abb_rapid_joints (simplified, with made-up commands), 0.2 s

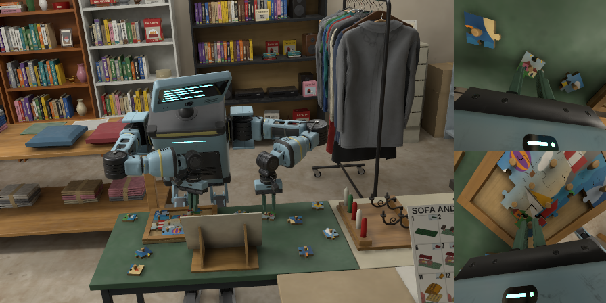R joints 121 7 -94 114 -99 93 -45, 384 20 69, 15 -8 -99, -48 -88 0, 11. L joints 123 77 -100 132 -96 83 -124, 380 337 51, 0 0 -100, 2 -100 0, 26. Torso joints 329. Base. Camera 1976 233 962, -93 -3 -38, -1 100 -6
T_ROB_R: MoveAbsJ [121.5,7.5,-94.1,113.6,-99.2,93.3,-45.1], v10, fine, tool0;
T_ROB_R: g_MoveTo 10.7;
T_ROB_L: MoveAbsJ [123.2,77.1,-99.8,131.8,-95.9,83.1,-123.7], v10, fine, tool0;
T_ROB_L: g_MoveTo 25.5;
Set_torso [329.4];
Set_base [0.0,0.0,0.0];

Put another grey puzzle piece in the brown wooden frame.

T_ROB_R: MoveAbsJ [120.6,7.5,-95.2,113.5,-100.5,92.5,-45.8], v50, fine, tool0;
T_ROB_R: g_MoveTo 0.0;
T_ROB_L: MoveAbsJ [123.5,76.4,-104.0,131.2,-98.5,79.9,-123.2], v100, fine, tool0;
Set_base [-0.1,0.2,0.0];
